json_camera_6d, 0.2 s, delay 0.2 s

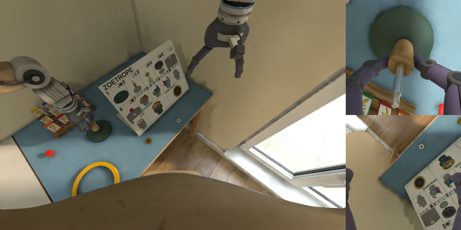R 118 -121 400, 0 50 86, -100 0 0, 126, tips 0 -74 146, 0 74 147. L -383 42 632, 0 50 86, 6 86 -50, 24, tips 0 19 145, 0 -22 146. Base. Camera 1388, 0 -50 -86
{"right": {"position": [0.118, -0.121, 0.400], "rotation": [0.003, 0.864, -0.504, -1.000, 0.004, 0.000], "gripper": 0.126, "thumb": [0.000, -0.074, 0.146], "index": [0.000, 0.074, 0.147]}, "left": {"position": [-0.383, 0.042, 0.632], "rotation": [0.998, -0.050, 0.030, 0.058, 0.862, -0.503], "gripper": 0.024, "thumb": [0.000, 0.019, 0.145], "index": [0.000, -0.022, 0.146]}, "base": [0.000, 0.000, 0.000]}

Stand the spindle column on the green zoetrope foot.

{"right": {"position": [0.118, -0.121, 0.400], "rotation": [0.003, 0.864, -0.503, -1.000, 0.003, -0.001], "gripper": 0.126, "thumb": [0.000, -0.074, 0.146], "index": [0.000, 0.074, 0.147]}, "left": {"position": [-0.383, 0.043, 0.633], "rotation": [0.998, -0.050, 0.030, 0.058, 0.863, -0.503], "gripper": 0.010, "thumb": [0.000, -0.013, 0.129], "index": [0.000, 0.026, 0.114]}, "base": [0.000, 0.000, 0.000]}
